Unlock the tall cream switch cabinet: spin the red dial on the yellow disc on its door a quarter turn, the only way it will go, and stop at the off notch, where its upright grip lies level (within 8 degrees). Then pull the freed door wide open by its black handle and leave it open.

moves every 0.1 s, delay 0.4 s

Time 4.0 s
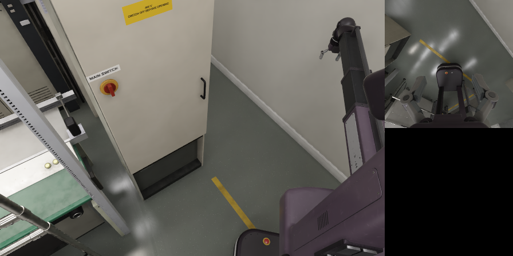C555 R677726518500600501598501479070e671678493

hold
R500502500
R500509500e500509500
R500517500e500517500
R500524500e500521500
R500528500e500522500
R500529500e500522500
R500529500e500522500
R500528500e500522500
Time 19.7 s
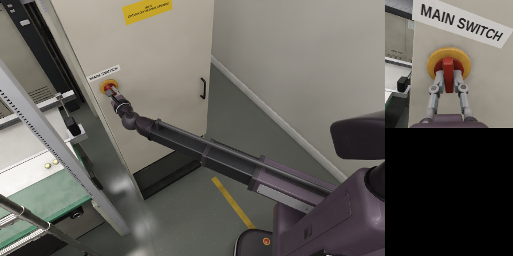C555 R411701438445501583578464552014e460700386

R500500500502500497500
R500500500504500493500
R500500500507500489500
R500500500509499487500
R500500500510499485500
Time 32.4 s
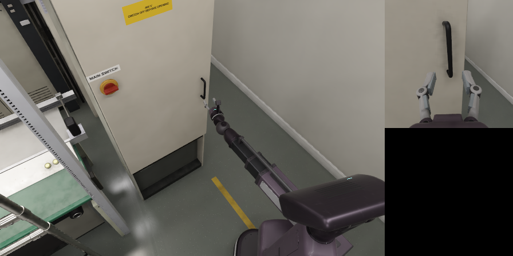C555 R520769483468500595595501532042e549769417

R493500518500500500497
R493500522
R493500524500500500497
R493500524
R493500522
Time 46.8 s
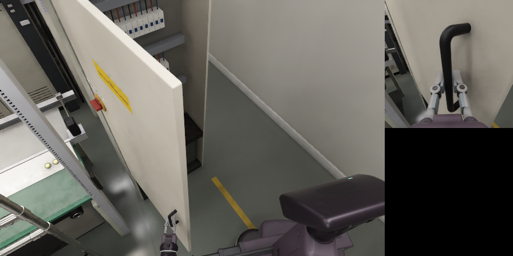C555 R473769324501499600600501499011e496769280

R495501498
R495501498
R495501498499499499500
R495501498
R495501497
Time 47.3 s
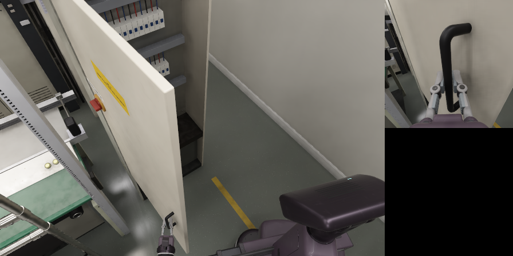C555 R470769322501499600600501499011e494769278

R495501497
R495501497
R495501497499499500500
R495501497
R495501497
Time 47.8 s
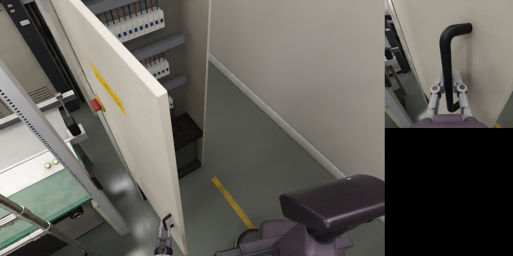C555 R467769320500499600600501500011e491769277

R495501497
R496501498499499499500
R496501498
R495501497
R494501497
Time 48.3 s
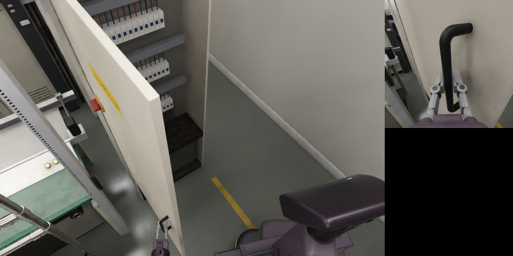C555 R465769318500499600600501500011e489769275

R495501497
R495501497
R495501497
R495501497
R495501497
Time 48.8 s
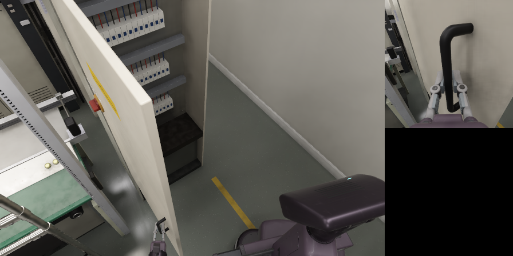C555 R462769317499499600600501501011e486769274

hold
hold
hold
R499500500499499500515
R498500500499499500510
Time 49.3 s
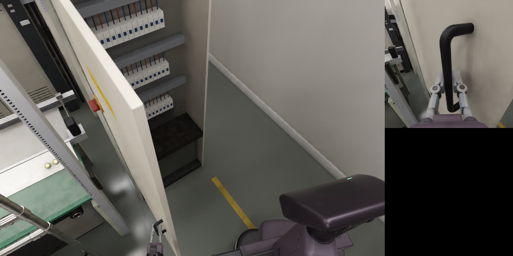C555 R459769315500499600600501500011e484769273

R499501501
R501501501
R501500498
R500500494
R500500490
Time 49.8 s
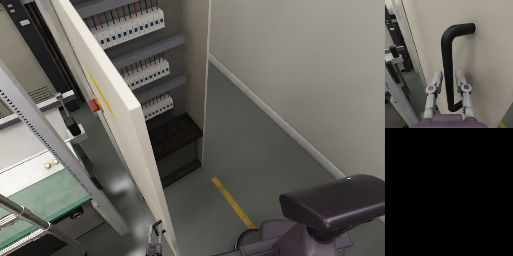C555 R459769315499500600600501501021e484769273

R501500488
R501500485
R500500484
R496500484501498500500
R492500487501496500507
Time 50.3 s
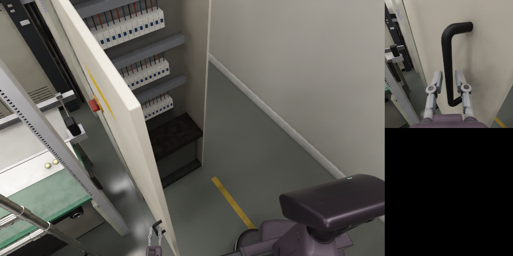C555 R459769310498500600600501502021e484769269

R487500489500495500500
R484499491500494500519
R481499491500494500500
R479500492500494500525
R479500493499493500500
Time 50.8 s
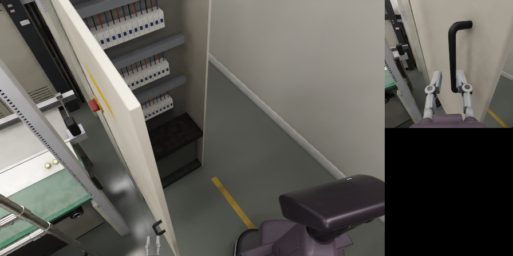C555 R455769303493500600600501507030e483769263

R481500494500494500521
R486499496500496500500
R489500497500497500500
R493500499500497500500
R496500499
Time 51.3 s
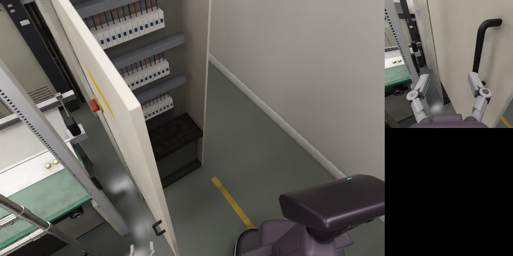C555 R444769299482500598598501518070e477769259

hold
hold
hold
hold
hold
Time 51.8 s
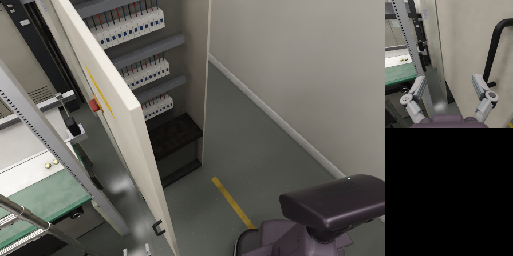C555 R441769298478500598598501522070e476769258

hold
hold
hold
hold
hold
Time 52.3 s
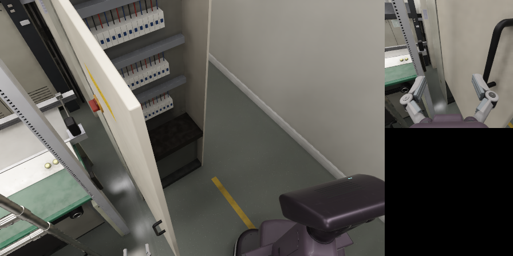C555 R441769298478500598598501522070e476769258

hold
hold
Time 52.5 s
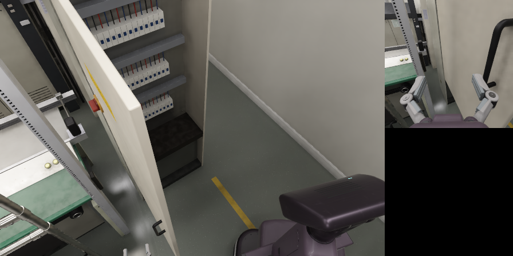C555 R441769298479500598598501521070e476769258

hold
hold
hold
hold
hold
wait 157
done
